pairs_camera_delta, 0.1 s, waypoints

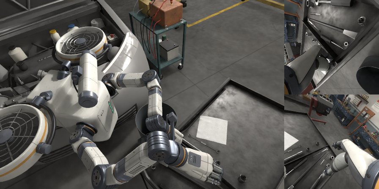R 190 241 589, 24 57 79, 94 6 -33, 96, tips 15 -12 123, 21 106 124, 4 106 125, -13 107 122, -28 104 102. L 150 215 876, 21 7 98, -65 -73 19, 0, tips 16 -41 125, 17 -51 125, 6 -44 72, -10 -40 64, -21 -39 57. Camera 1744, -12 -64 -76

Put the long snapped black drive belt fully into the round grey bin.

R: position x=+0 y=+1 z=+0 | L: position x=-24 y=-49 z=-48 rotation rx=-4.0 ry=+4.0 rz=+1.3 grip=+1 thumb thumb_x=+7 thumb_y=-45 thumb_z=-28 index index_x=+10 index_y=+43 index_z=-30 middle middle_x=+0 middle_y=+0 middle_z=-4 ring ring_x=+0 ring_y=+0 ring_z=-4 little little_x=+1 little_y=-1 little_z=-2
